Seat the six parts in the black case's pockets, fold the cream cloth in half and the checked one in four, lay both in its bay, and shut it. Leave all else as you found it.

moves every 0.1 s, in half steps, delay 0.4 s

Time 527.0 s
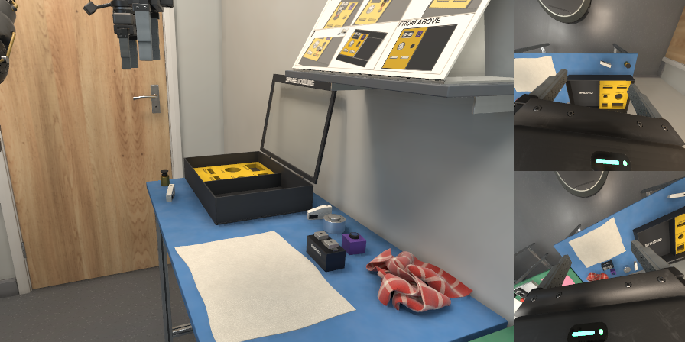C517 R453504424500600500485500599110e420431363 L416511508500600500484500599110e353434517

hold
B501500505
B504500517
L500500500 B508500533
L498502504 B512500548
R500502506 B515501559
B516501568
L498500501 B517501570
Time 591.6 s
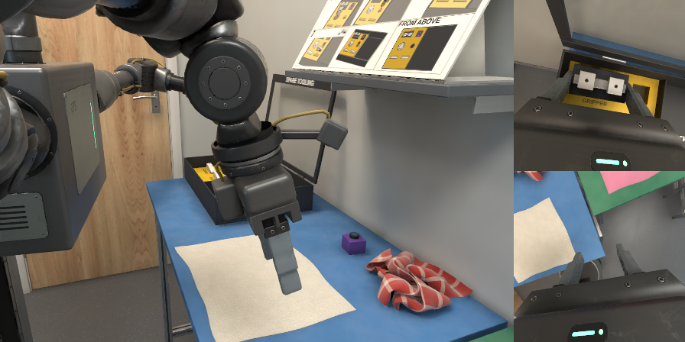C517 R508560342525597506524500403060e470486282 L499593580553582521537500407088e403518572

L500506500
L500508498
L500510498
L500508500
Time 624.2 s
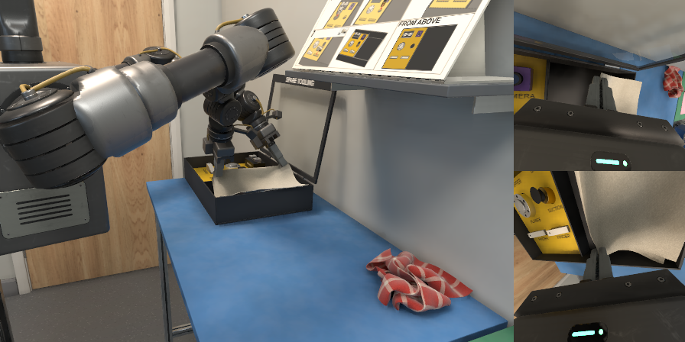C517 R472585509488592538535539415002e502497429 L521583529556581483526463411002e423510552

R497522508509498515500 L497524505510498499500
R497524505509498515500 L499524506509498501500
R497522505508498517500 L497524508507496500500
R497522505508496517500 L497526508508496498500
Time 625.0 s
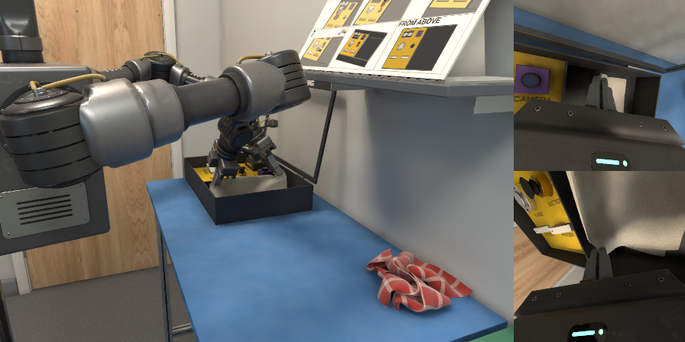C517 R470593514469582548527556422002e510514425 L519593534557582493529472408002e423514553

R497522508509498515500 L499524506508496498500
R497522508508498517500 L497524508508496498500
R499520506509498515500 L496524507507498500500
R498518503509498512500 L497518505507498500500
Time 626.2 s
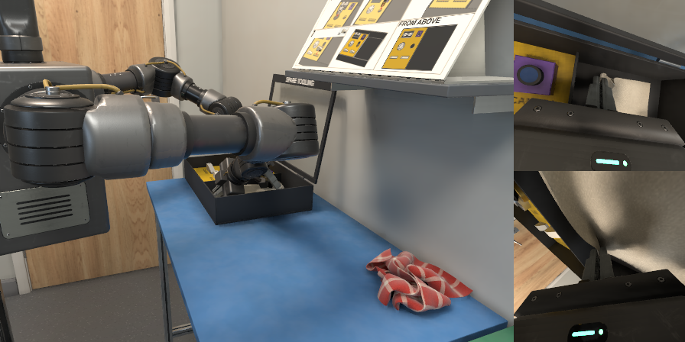C517 R469603517449564557515572432011e516535419 L518604537558581507532485407002e425519552

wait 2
R501502498 L500496500
R502492497 L499486497
R504476493 L498472496
R506458490 L497456493
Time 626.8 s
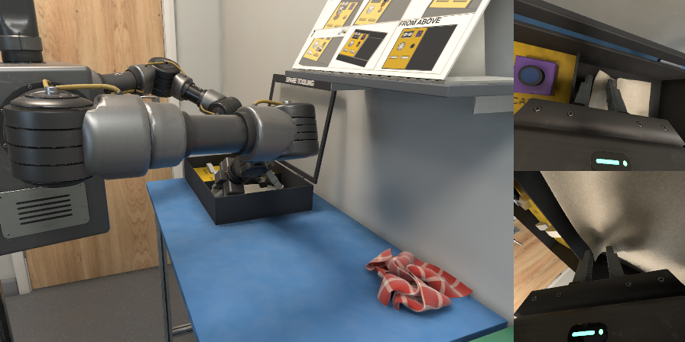C517 R469603517449564557515572433025e516535419 L517604537558581507533485407026e425519552

R506446487 L494446491
R502436482e513450482 L495438485e494478501
R495428481 L495428481e493448493
R490418478 L497418475e497434486
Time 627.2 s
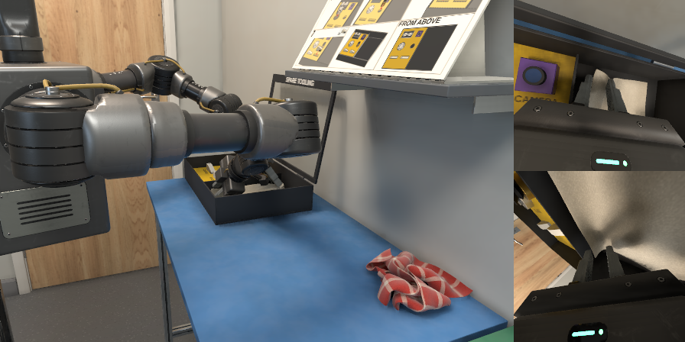C517 R469600517449564557515572432025e516534418 L517600537558581507533485407026e425517552

R488412474 L497410470e494426482
R487416475 L496416469500500500500
R488432478 L497430475
R493458489 L498458487
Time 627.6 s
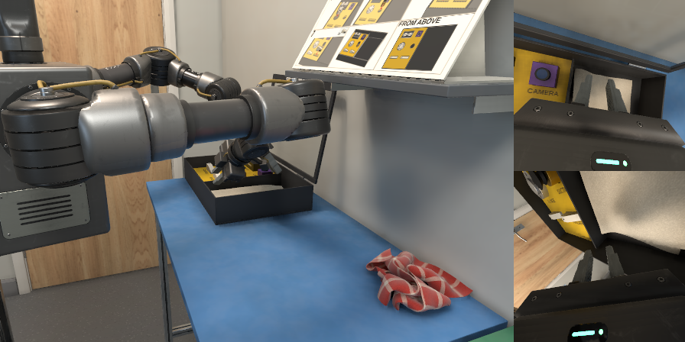C517 R469587513449565557515572432025e519525415 L516588534558581507533485407026e423510552

R498482496
hold
hold
hold
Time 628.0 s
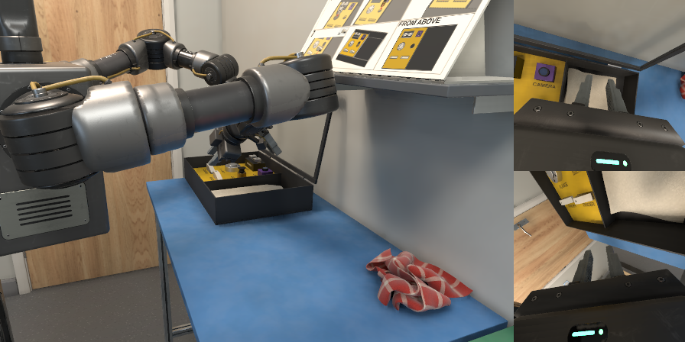C517 R467572509449564557515572432025e521514410 L516572528559581507532485407026e422498549

R520508487501500498497 L477492491
R542516474502502497507 L454486483
R565522463510506487500 L429480475500496507500
R580524458516510477500e529504434 L410476468500492514500
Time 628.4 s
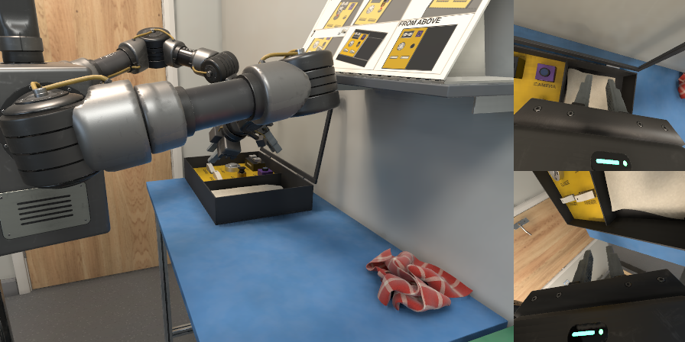C517 R467571509449565557515572432025e521513409 L516571529558581507533485407026e422497549

R592522458522514469500e528500428 L393472464499488521500
R601518462525516464500e526500424 L382470462499486525500
R608514466525516459500 L379470463499486528500e473434476
R618512469525516456500 L378470462500486531500e475434473
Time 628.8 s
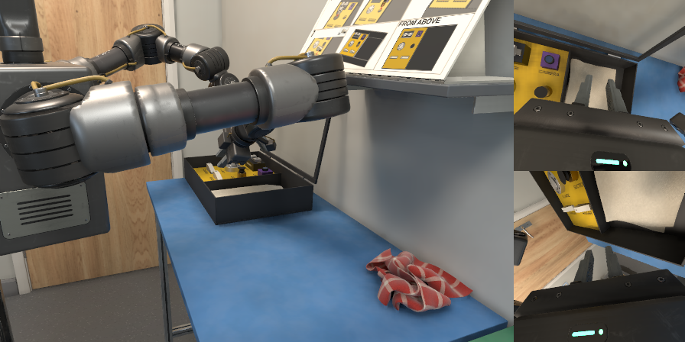C517 R476574504454565561518574435022e524514403 L506569525556582508534485407026e418494551

R626510472523516455500 L378470462500486531500e472436473
R629512474522516457500 L380470461498488529500e467444477
R628518476519516458500 L388472464497490524500e464452482
R627524477517514461500 L398474467498492518500e462458486
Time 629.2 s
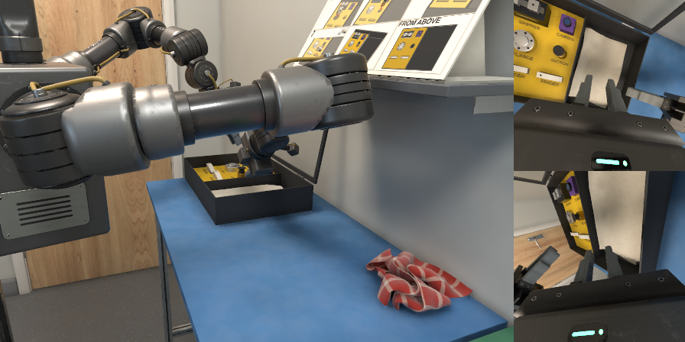C517 R496577496478562575531578445022e529515389 L483563518542590512544491411026e411483549

R614528479512510470500 L419480476500496512500e464468490
R604528480508508479500 L439484481
R582522482505504489500 L465490488
R560516487
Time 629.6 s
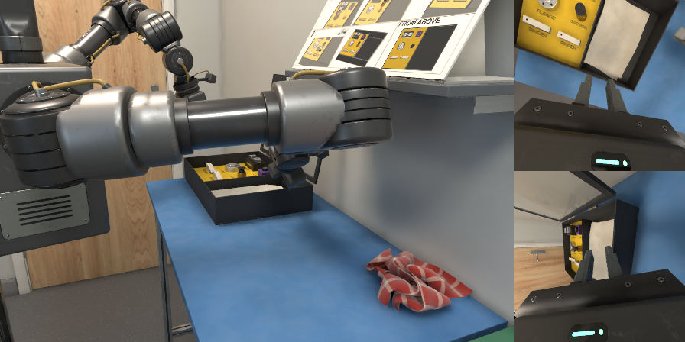C517 R522580491503554584548573452022e532519376 L460557511526596513552498415026e404472544

R533510492
R513504498
hold
hold
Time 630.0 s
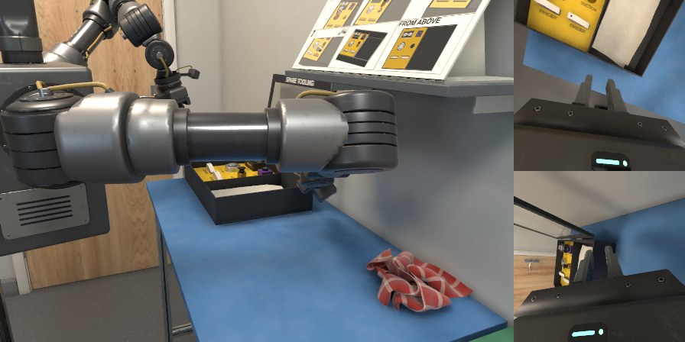C517 R541585487513548586555569453022e533526369 L450554507522596514553500415026e398467543

hold
hold
hold
B500500492
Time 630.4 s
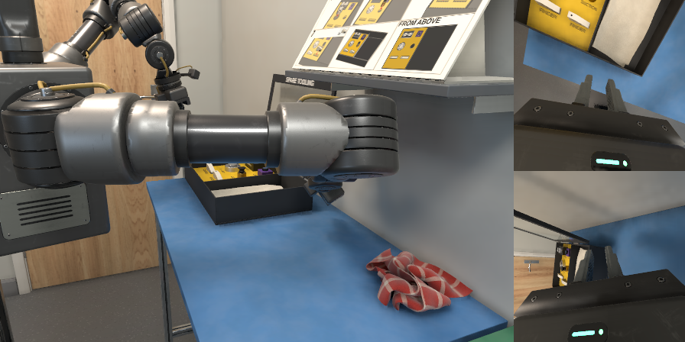C517 R544586487513548587555569453022e533527368 L450554507522597514553500415026e398467543

B500500477
R502500497 L501500498 B500500461
R504500493 B500500447
L505500496 B500500437
R500500496 B500500431
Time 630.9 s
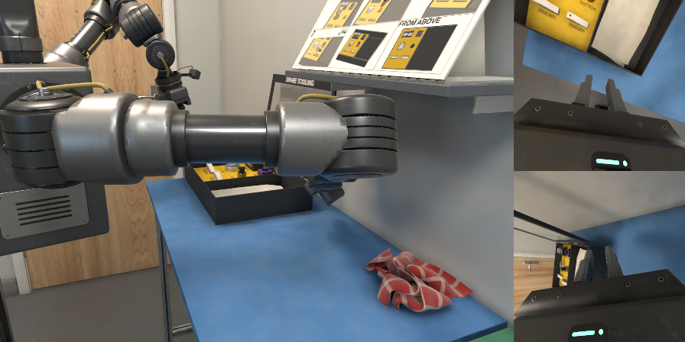C517 R544586485515548586554569452022e533527368 L451554507522597513551500414026e399467543

B500500428
B500500430
B500500437
B500500448
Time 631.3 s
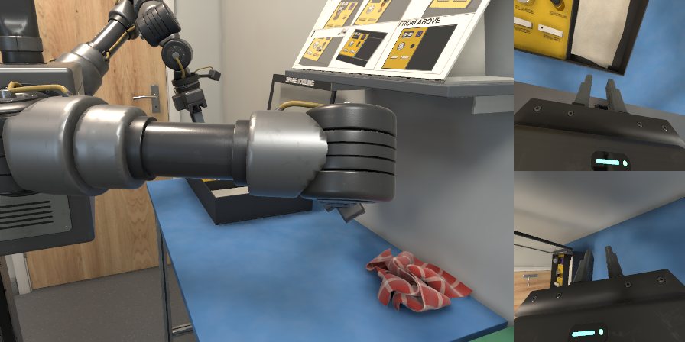C517 R555586457528548583546569444022e525527347 L466554495524597510537500407026e418467540

B500500460
R499498504 L497500504 B500500475
R499498506
L498500504
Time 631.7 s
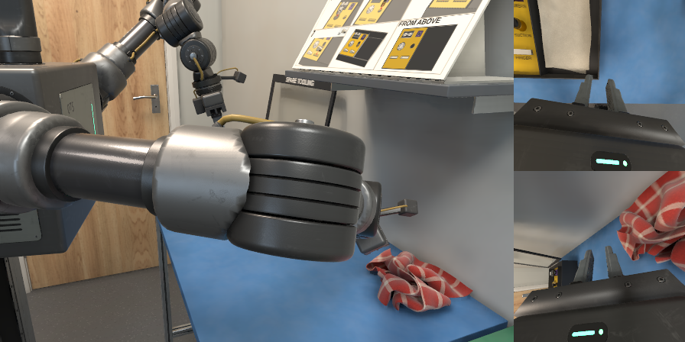C517 R560586424544548576534569436022e509527320 L481554478525597505518500402026e444467531

hold
hold
hold
R500524500
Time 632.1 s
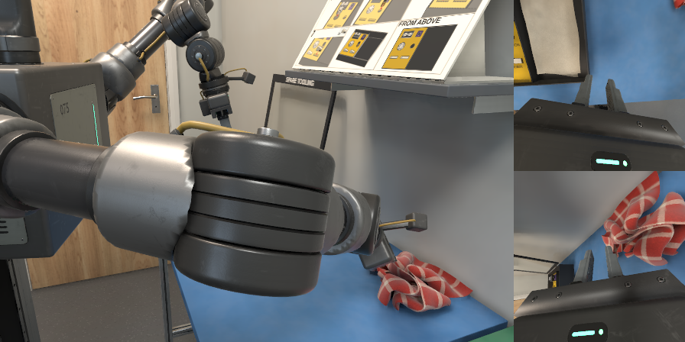C517 R561586413549548573530569434022e501527311 L485554472525597503512500401026e454467526

R502548502
R502556504
R502542502
R500524500
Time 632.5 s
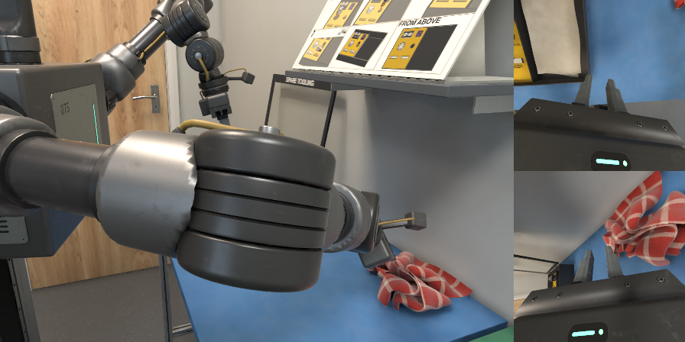C517 R561586414549548573530569434022e501527311 L485554472526597503512500401026e453467527

hold
hold
hold
hold
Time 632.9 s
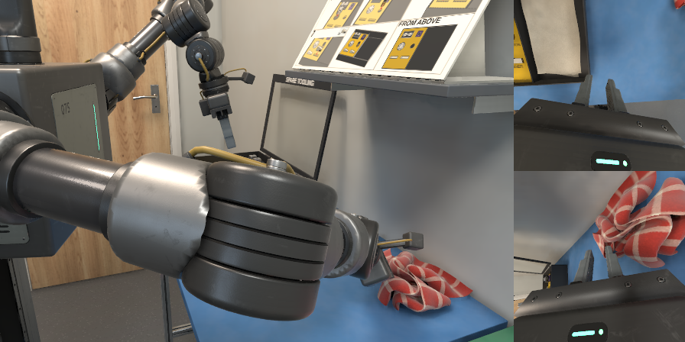C517 R561596415549548573530569434022e502533313 L485554473526597503512500401026e453467527

R505508511506500499500
R510518521512498497500
R511524527515498496500
R515522528513498495500
R517520530508500497500
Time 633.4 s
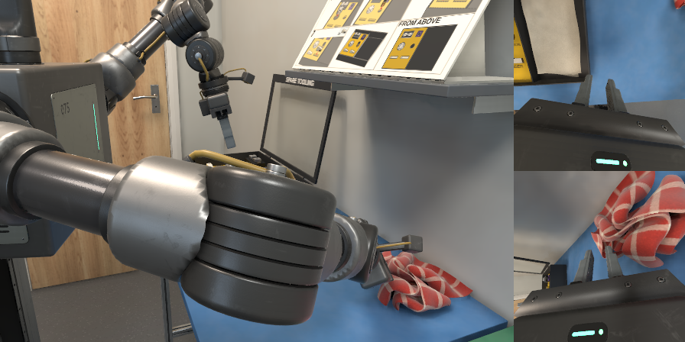C517 R561596414549548573530569434022e502534313 L485554473526597503512500401026e453467527

R517516530
R515512526
R512510521500500500478
R507506511
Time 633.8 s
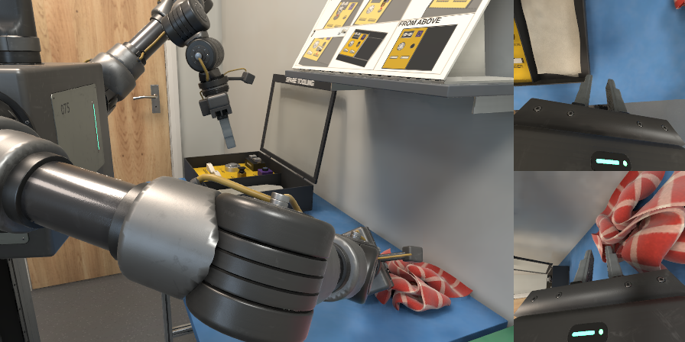C517 R563600419549541577532573440022e502542317 L485554473526597503512500401026e453467527

hold
R500500500
hold
hold
